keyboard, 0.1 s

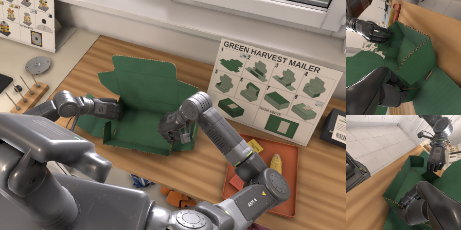R -27 886 496, 13 99 -3, -97 14 22, 0, tips 15 37 124, 22 51 126, 4 52 124, -12 49 122, -28 51 109. L -253 912 636, 14 81 57, -97 1 23, 0, tips 15 -43 124, 16 -54 125, 7 -45 62, -10 -43 56, -22 -42 51. Base. Camera 1728, -2 83 56, 100 3 0

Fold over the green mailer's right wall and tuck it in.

R> d2 f3 w10 thumb 0 4 -3 index 0 -3 -2 middle 0 -1 -1
